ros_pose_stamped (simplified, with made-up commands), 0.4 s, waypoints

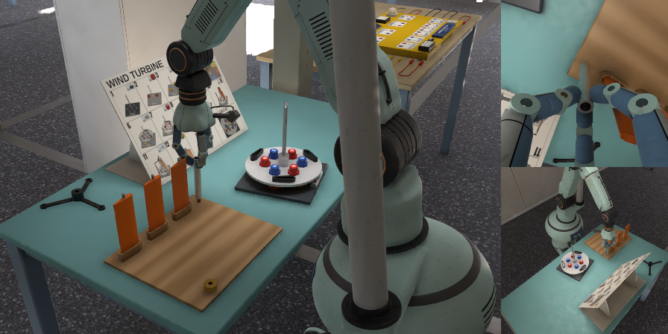R 393 -43 126, 0 0 -100, 7 100 0, 11, tips 0 -13 146, 12 7 146, -11 7 146. Base. Camera -242 794 713, 44 -75 -50, -86 -50 0
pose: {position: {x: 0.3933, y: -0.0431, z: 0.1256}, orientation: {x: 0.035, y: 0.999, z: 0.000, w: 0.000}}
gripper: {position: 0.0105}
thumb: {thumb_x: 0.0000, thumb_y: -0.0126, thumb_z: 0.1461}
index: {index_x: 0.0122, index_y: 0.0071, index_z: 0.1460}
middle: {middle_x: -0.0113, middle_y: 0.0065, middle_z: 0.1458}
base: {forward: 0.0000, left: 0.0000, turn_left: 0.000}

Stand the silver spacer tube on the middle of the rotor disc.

pose: {position: {x: 0.3893, y: -0.0497, z: 0.1953}, orientation: {x: 0.035, y: 0.999, z: 0.000, w: 0.000}}
gripper: {position: 0.0000}
thumb: {thumb_x: 0.0000, thumb_y: -0.0026, thumb_z: 0.1411}
index: {index_x: -0.0008, index_y: -0.0009, index_z: 0.1391}
middle: {middle_x: 0.0005, middle_y: -0.0003, middle_z: 0.1390}
